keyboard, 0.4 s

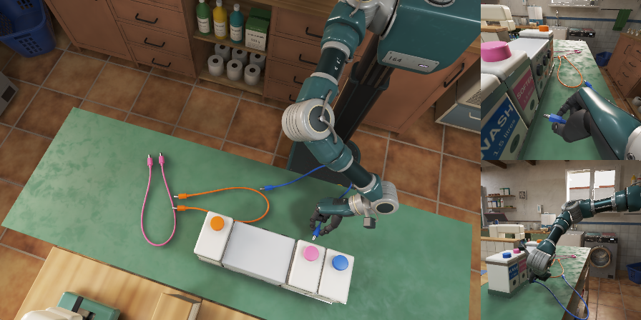R 242 1003 193, -27 83 -49, -88 0 48, 4, tips 16 33 125, 16 60 125, 7 45 63, -10 42 56, -22 41 51. Base. Camera 1945, 0 92 39, 100 0 0

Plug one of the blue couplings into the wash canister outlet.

> d44 r9 s7 i4 q10 l2 x4
